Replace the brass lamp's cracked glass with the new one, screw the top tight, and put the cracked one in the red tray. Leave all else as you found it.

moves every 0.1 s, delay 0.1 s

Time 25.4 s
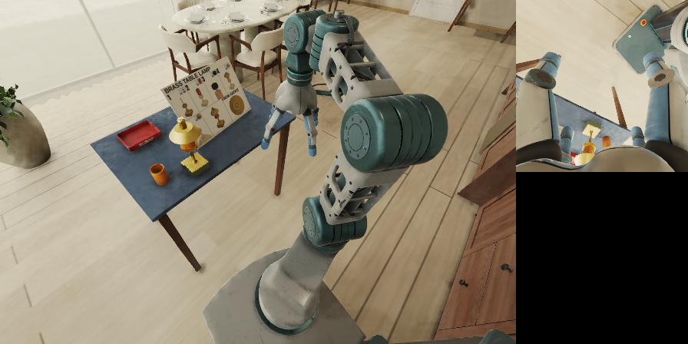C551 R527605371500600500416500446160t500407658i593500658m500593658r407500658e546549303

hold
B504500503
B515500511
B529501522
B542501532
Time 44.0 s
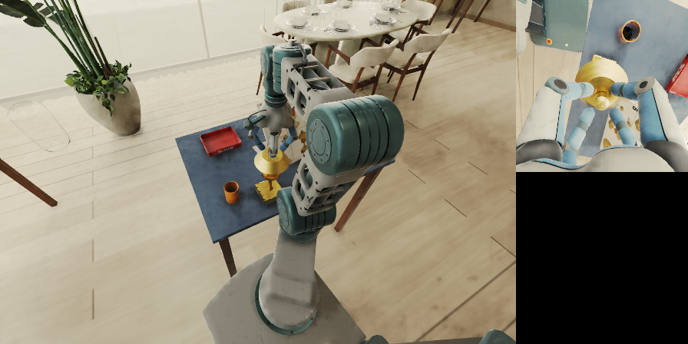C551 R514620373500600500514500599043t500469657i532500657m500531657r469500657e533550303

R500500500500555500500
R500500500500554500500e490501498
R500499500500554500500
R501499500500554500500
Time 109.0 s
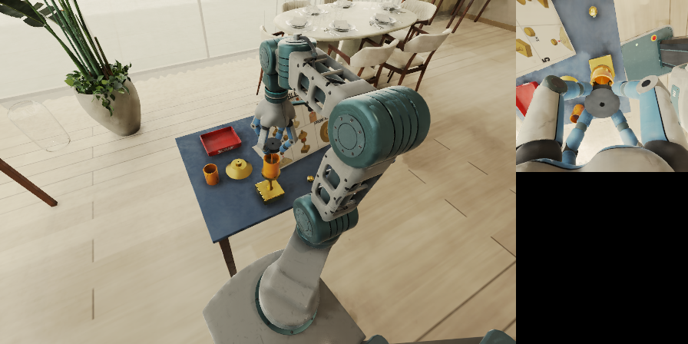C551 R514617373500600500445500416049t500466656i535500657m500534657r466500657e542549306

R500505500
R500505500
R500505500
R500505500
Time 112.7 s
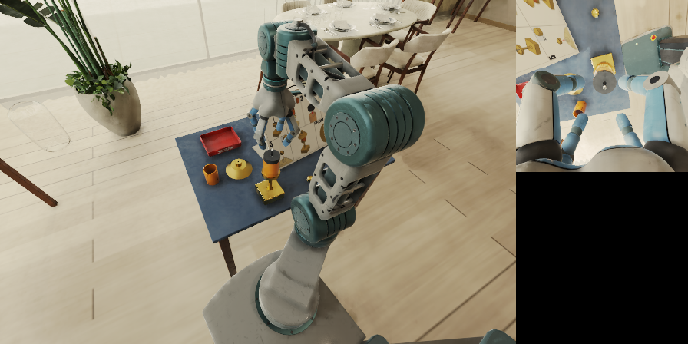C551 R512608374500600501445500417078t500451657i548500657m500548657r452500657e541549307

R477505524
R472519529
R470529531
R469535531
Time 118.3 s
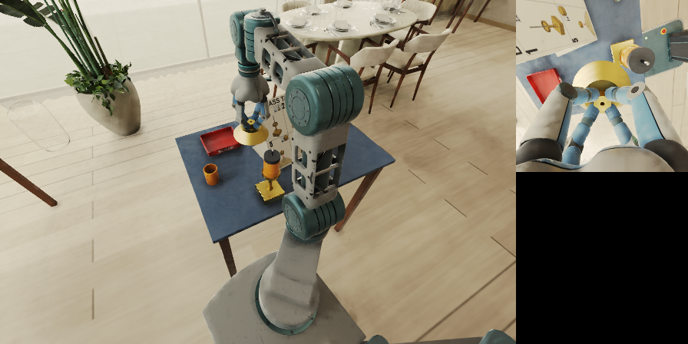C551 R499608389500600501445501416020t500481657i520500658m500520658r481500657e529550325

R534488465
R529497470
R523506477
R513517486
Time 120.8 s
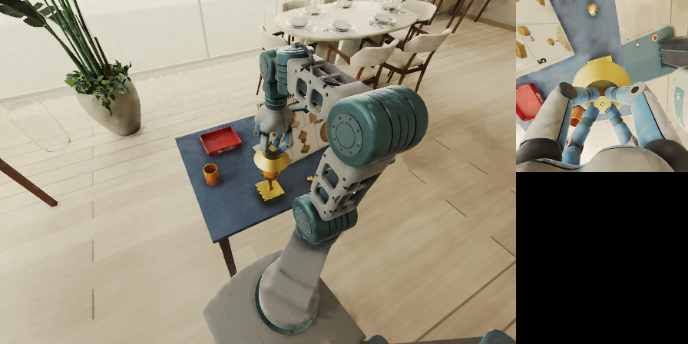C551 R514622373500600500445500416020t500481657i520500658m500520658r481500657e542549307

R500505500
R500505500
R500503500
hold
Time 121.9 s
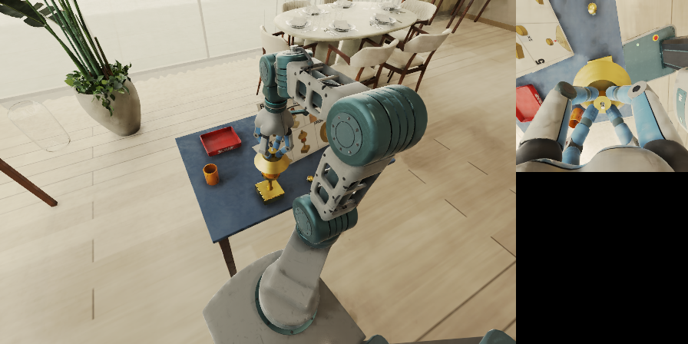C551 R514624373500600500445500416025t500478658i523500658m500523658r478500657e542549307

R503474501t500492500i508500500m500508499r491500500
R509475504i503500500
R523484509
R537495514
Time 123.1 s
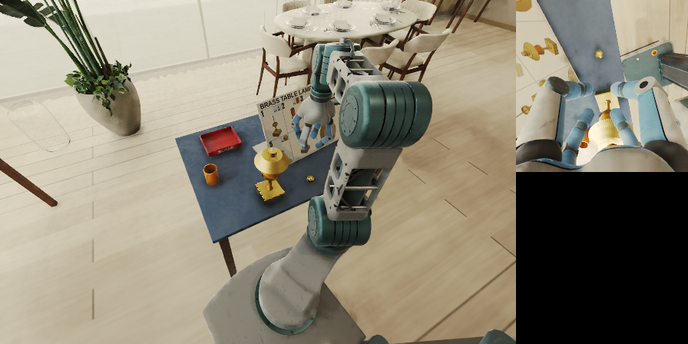C551 R548626386500600499443499418046t500468657i532500657m500533657r467500657e547549315

R519546507
R516549506
R511552504
R508553503501501499500
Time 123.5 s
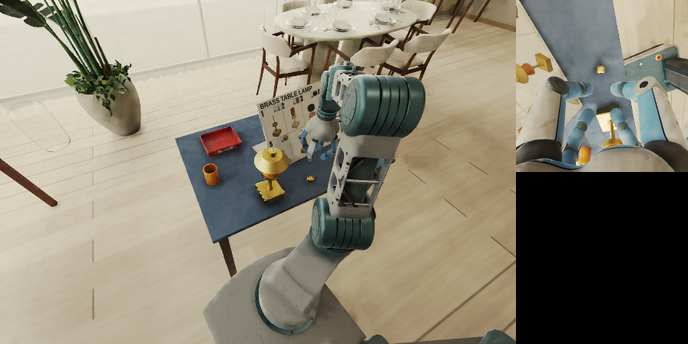C551 R556645389499600499443499418046t500468657i532500657m500533657r467500657e551552323

R505549502
R503544501
R501535500
R500526500
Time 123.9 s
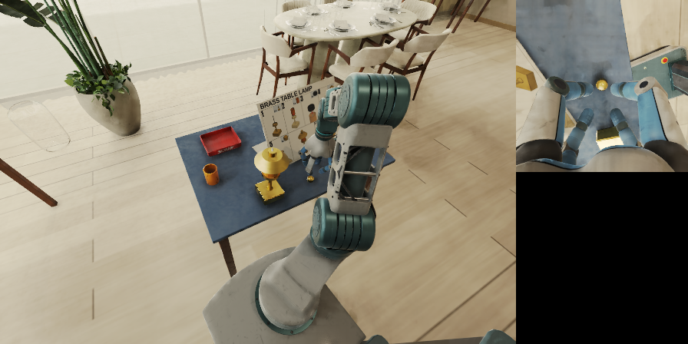C551 R559666390500600499442499419046t500468657i532500657m500533657r467500657e553556334

R500514500
hold
hold
hold
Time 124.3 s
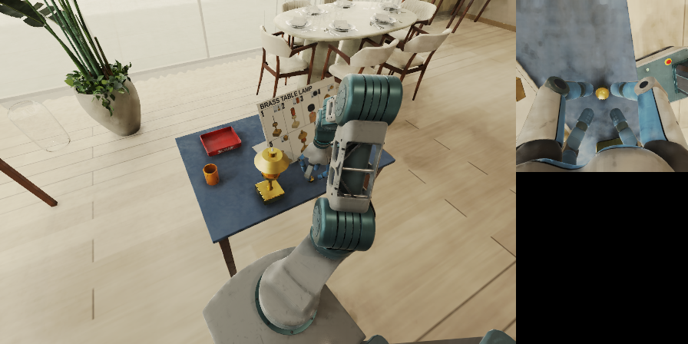C551 R559673390500600500442500419046t500468657i532500657m500533657r467500657e553559338

R499510499
R498520499e503509509
R498521500
R500516500
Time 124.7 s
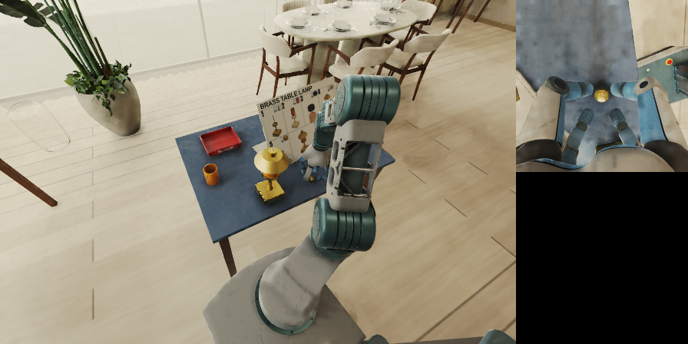C551 R559677390500600500442500419046t500468657i532500657m500533657r467500657e554560340

R500509500500501500500
hold
R500500500
hold
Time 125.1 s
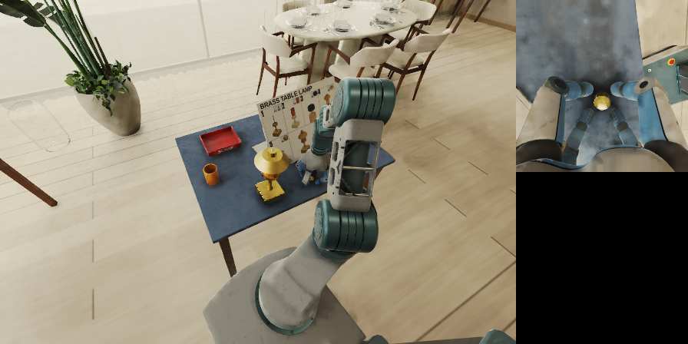C551 R559682390500600500441500419046t500468657i532500657m500533657r467500657e554563342

Rt500506500i494500500m500495500r505500500
Rt500512500i488500500m500489500r511500500
Rt500512500i488500500m500489500r511500500
Rt500512500i488500500m500489500r511500500
Rt500505500i495500500m500490500r510500500
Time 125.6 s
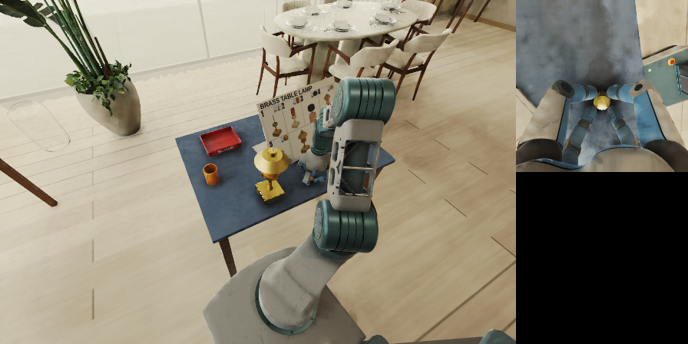C551 R559682390500600500441500419028t500478657i523500658m500524657r475500657e554563342

Rt500500499i499500500m500501500r501500500
Rt500507496i489500494m500491495r508500495
Rt500513493i480500489m500482490r517500490
Rm500482490
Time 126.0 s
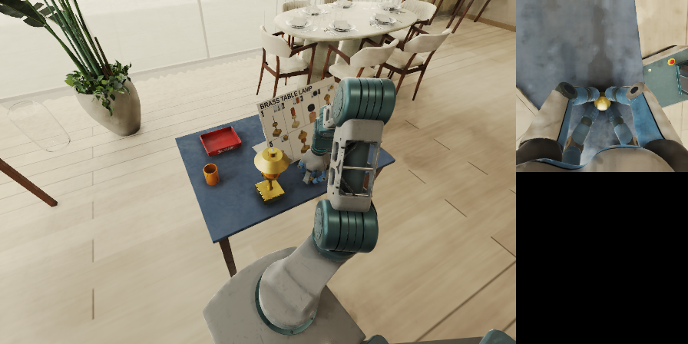C551 R559682390500600500441500419022t500481657i520500658m500522658r479500658e554563342

hold
Rm500483491
hold
hold
R500491500
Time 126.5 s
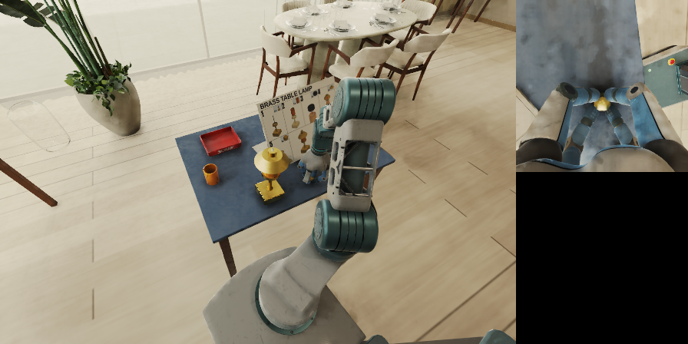C551 R559682390500600500441500419019t500482657i519500657m500520657r480500657e554563342

R500481500
R499467499
R497456499i481500490m500482491r517500491
R494449498500499500500t500513493i479500488m500479489r520500489
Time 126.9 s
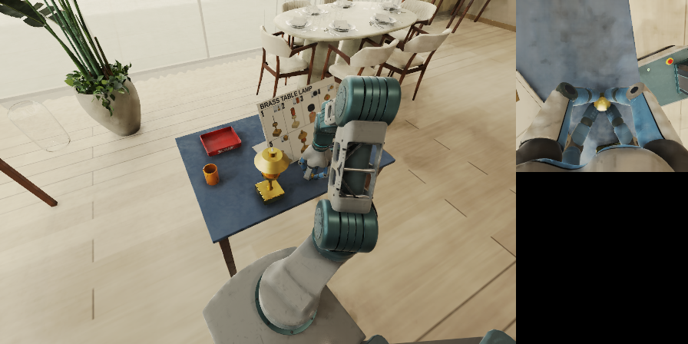C551 R559674390500600500441500419019t500482657i519500657m500520657r480500657e553559338

R492447497t500515492i476500486m500477487r522500487
R488447496t500516492i475500486m500476487r523500487
R485447494m500476486
R481449493
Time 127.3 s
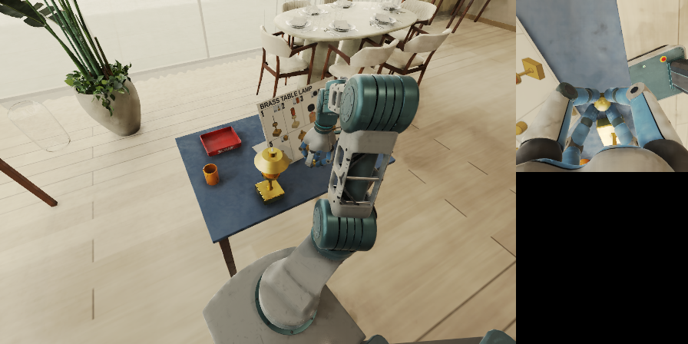C551 R555652388500600501442501419019t500482656i519500657m500520657r481500656e551552325

R477452491
R472455490
R469458489
R465461487
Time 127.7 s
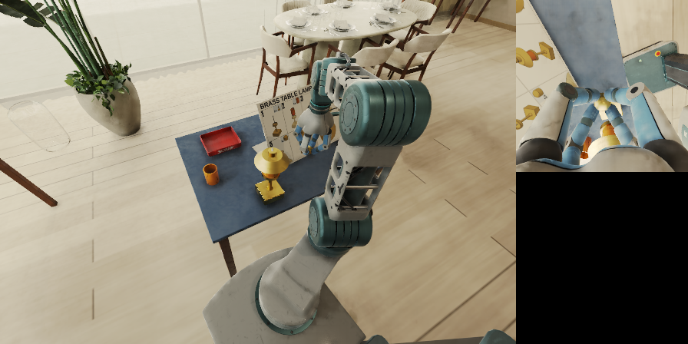C551 R546632385500600501442501419019t500482657i519500657m500520657r481500656e547549314

R463465486
R460468485
R459472485
R462478486
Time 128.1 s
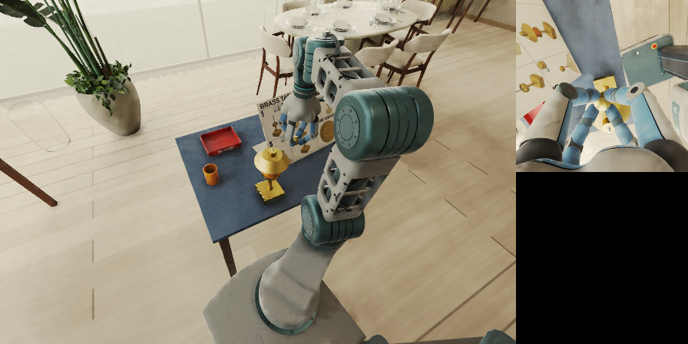C551 R531616379500600501442501419019t500482657i519500657m500520657r481500656e544549308

R466487487
R474499490
R481510493
R489514496e503500502
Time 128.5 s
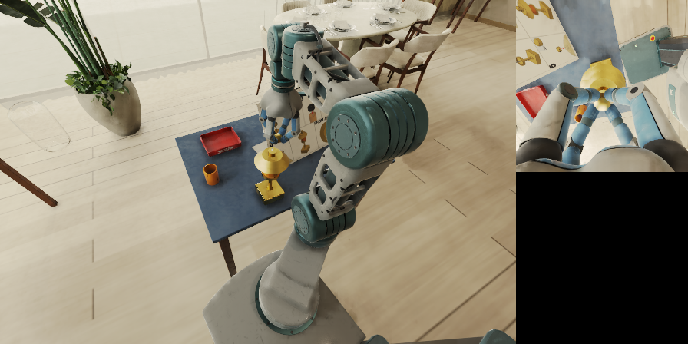C551 R517611374500600500442501419019t500482657i518500657m500520657r481500656e541549306

R496513498e504500502
R500508499500499501500
hold
hold
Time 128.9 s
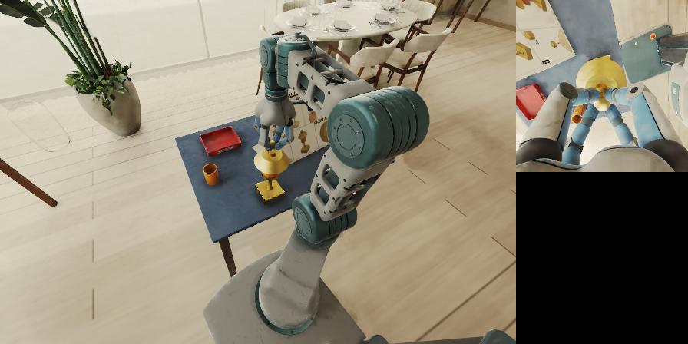C551 R514616372500600500442500418019t500482657i518500657m500520657r481500656e542549306

hold
R500500501
R500502501
R500504500
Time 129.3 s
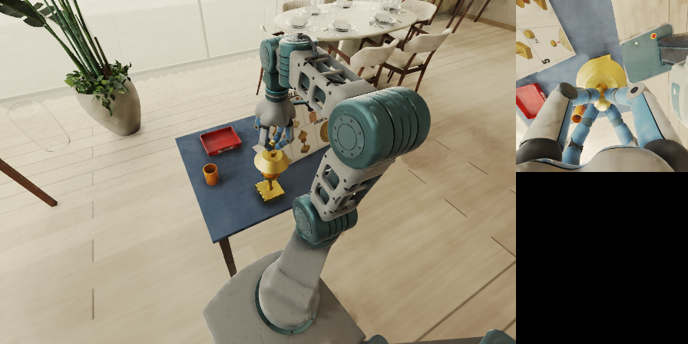C551 R514616373500600500443500418019t500482657i518500657m500520657r481500656e542549306

R500505500
R500504500
R500505500
R499505500
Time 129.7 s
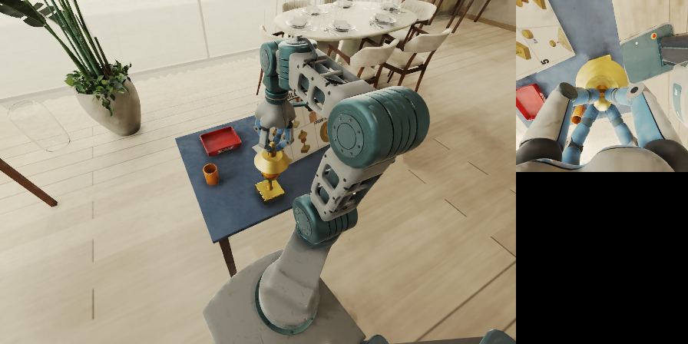C551 R514618373500600500443500418019t500482657i518500657m500520657r481500656e542549306

R499503500
hold
hold
R499500500500521500500
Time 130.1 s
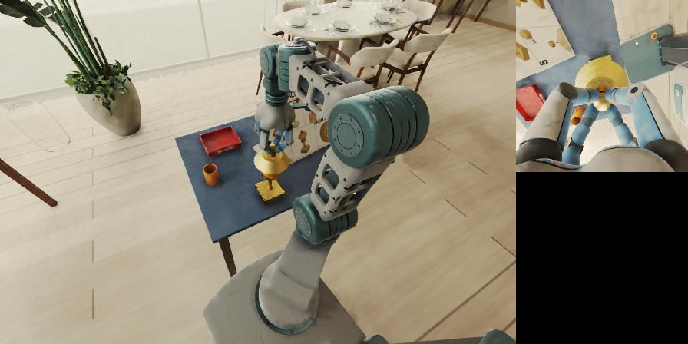C551 R514619373500600500442500418019t500482657i519500657m500520657r481500656e542549306

R499500500500543500500
R499500500500552500500
R499500500500553500500
R499500500500553500500
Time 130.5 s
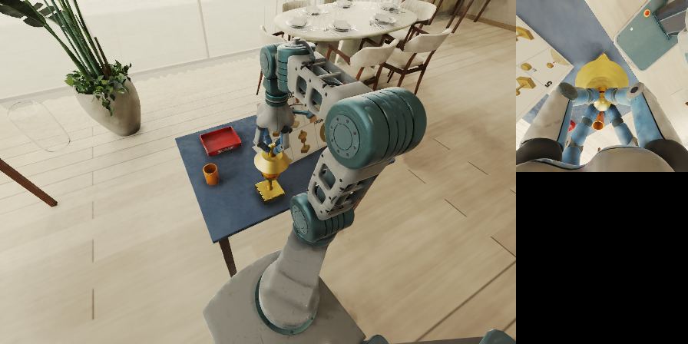C551 R514619373500600500411500455019t500482657i519500657m500520657r481500656e541549306

R499500500500553500500
R499500501500553500500
R499500501500553500500
R499500501500553500500
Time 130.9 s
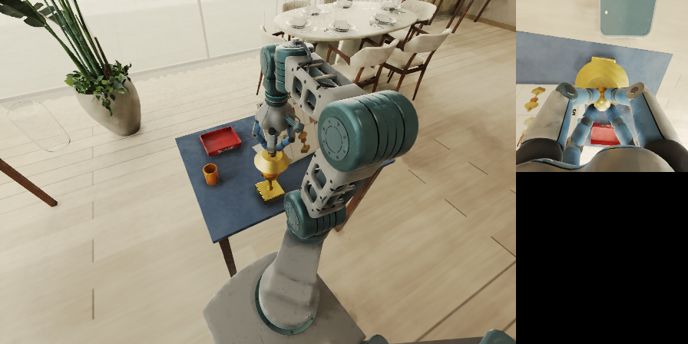C551 R514619373500600500404500530019t500482657i519500657m500520657r481500656e537549305

R499500501500553500500
R499500501500553500500t500515493m501476487
R500500501500552500500
R500500501501552500500e492501497
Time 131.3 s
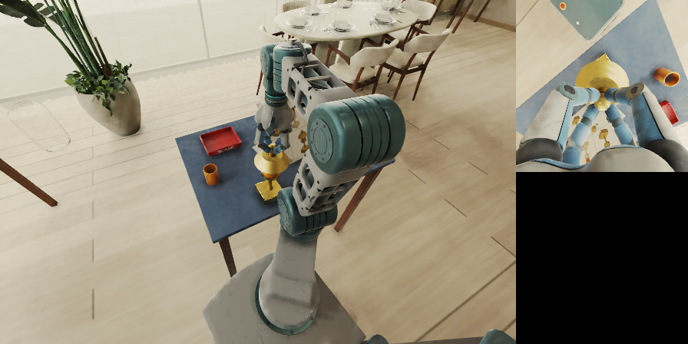C551 R514619373500600500452500588019t500482657i518500657m500520656r481500656e533550303

R500500501501553500500
R500500501500553500500
R500500501500553500500
R500500501500553500500
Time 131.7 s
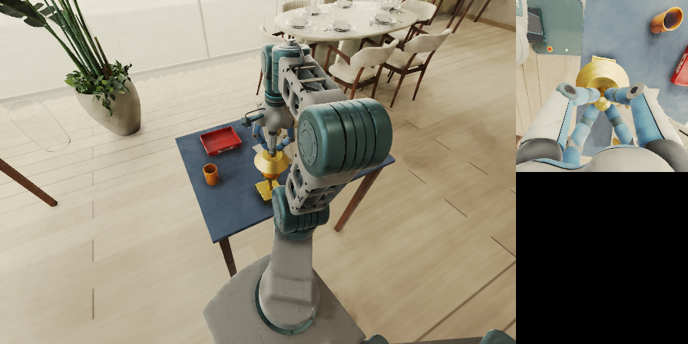C551 R514619373500600500526500597019t500482657i518500657m500520657r481500657e529550302

R500500501500553500500
R500500501500552500500
R501500500501552499500e489500497
R501500500500552499500
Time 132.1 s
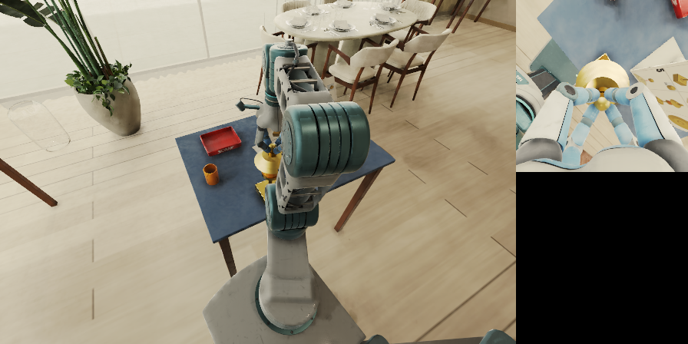C551 R514619373499600500586501551019t500482657i518500657m500520657r481500657e522550301

R501500500500552500500
R501500500500552500500
R500500500500552500500
R500500500500553500500
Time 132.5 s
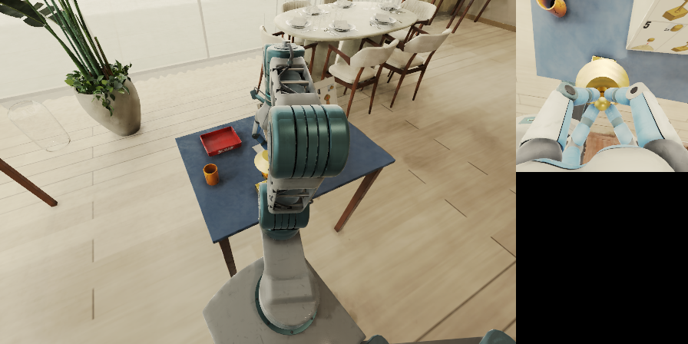C551 R514620373500600500597500477019t500482657i518500657m500520657r481500657e516550301

R500500500500549499500e489500500
R500500499500531499500
hold
hold
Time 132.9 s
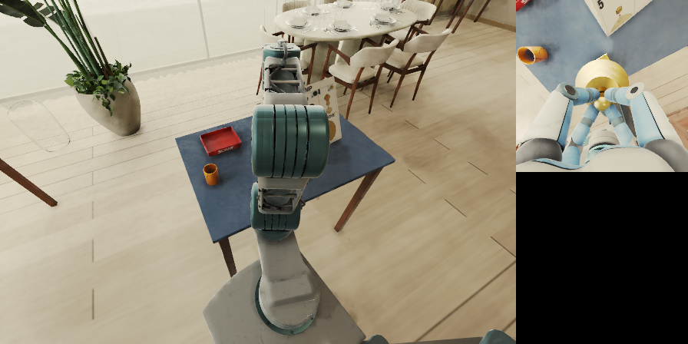C551 R514620373500600500563500422019t500482657i518500657m500520657r481500657e511550301

hold
Rt500508497i487499494m501487494r512499494
R500500500499498500500t500499500i501500500m500499500r501500500
R500500500499493500500t500498500i502500500m500502500r498500500
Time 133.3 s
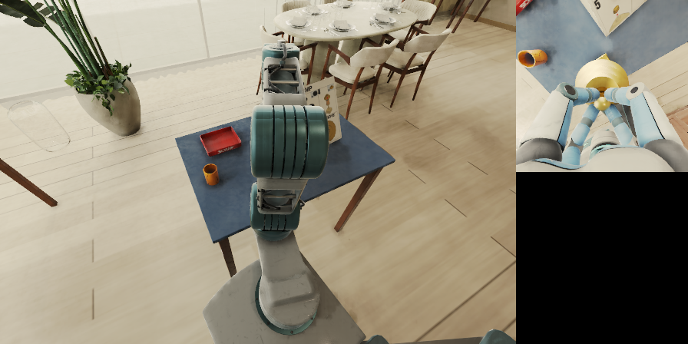C551 R514620373500600500562500422020t500481657i519500657m500520657r480500657e511550300

R500500500500486500500t500496500i504500500m500504500r496500500
R500500500500470500500t500489500i510500500m500511500r489500500
R500500500500454500500t500488500i511500500m500512500r488500500
R500500500500446501500t500492500i508500500m500507500r493500500
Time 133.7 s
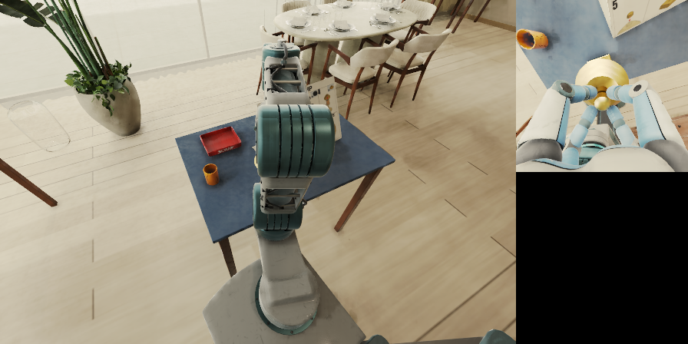C551 R514620373500600500584499446035t500473657i526500658m500527657r473500657e513550301

R501500500500444501500m500502500
R501500500500444500500e519500501
R500500500500444500500
R500500500500444500500
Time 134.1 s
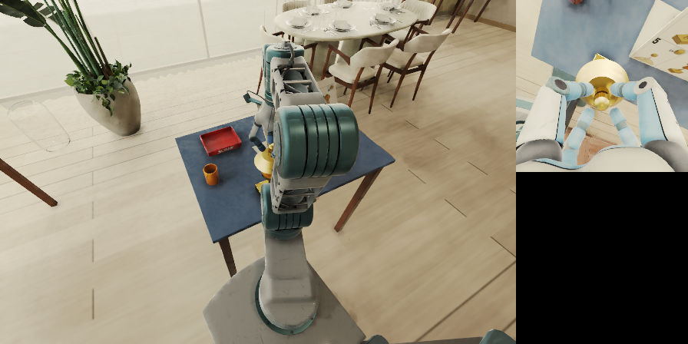C551 R514620373500600500597500525045t500468657i532500658m500532657r468500657e520550301

R500500500500444500500
R500500500500444500500
R500499500500444500500
R500499500499444500500
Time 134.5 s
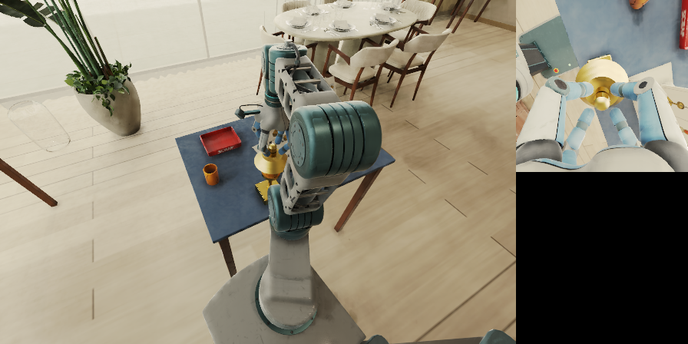C551 R514620373500600500547499588044t500468657i532500658m500532657r468500657e526550301

R500500500499444500500
R500500500500444500500
R500500500500444500500
R500500500500444500500
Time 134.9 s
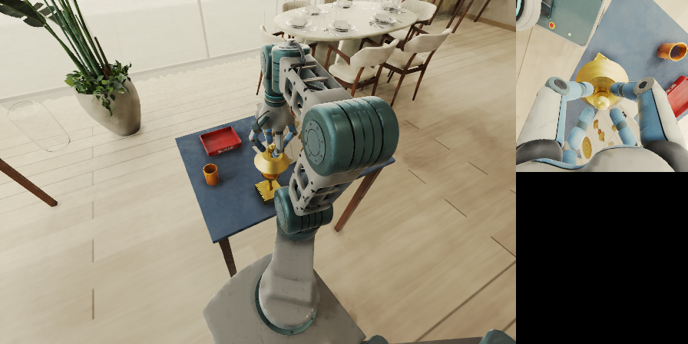C551 R514619373500600500467500594044t500468657i532500658m500532657r468500657e532550303

R500500500500444500500e514499505
R500500500500444500500
R500500500500444500500
R500500500500444500500
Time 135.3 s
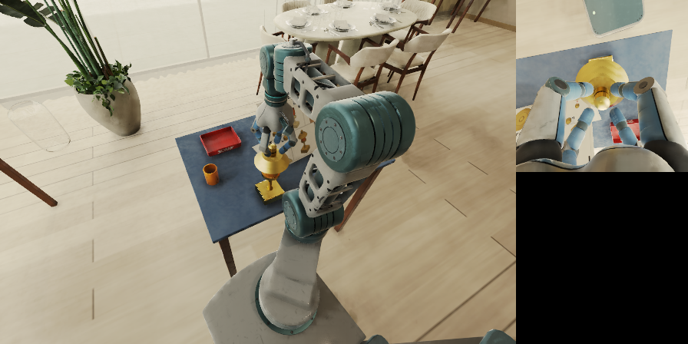C551 R514619373500600500408500539044t500468657i532500658m500532657r468500657e537549304

R500500500500444500500
R500499500500444500500
R500500500500444500500
R500500500500444500500
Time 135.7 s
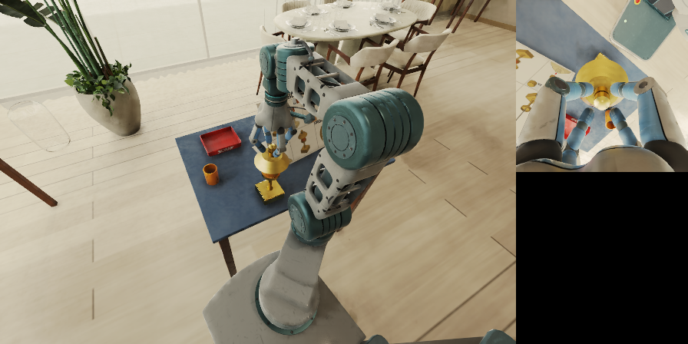C551 R514619373500600500409500459044t500468657i532500658m500532657r468500657e540549305

R500500500500444500500
R500500500500444500500
R500499500500444500500
R500499499500444500500
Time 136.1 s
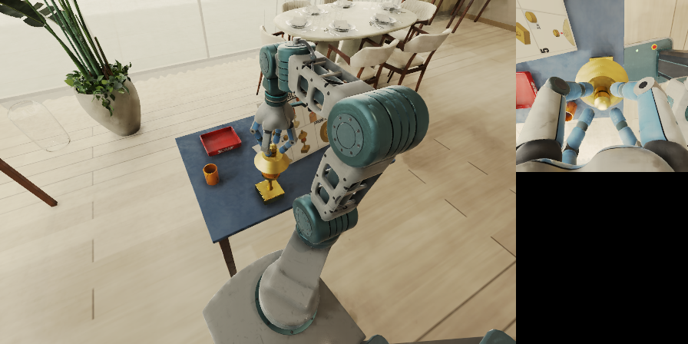C551 R514619373500600500469500405044t500468657i532500658m500532657r468500657e542549307

R500500499500448500500
R500500500500467500500
R500500501500487500500
R500500500
